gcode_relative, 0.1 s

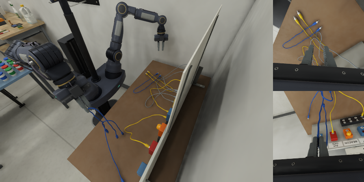R 427 -359 1250, 40 -6 -91, 16 99 0, 3. L 379 464 1057, 17 -25 -95, 83 55 0, 25. Base. Camera 753 -469 1652, -39 53 -76, 85 53 -6

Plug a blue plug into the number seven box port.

T1 G91 G1 X-0.1 Y0.0 Z11.0 A0.0 B0.1 C-0.5 S0.0
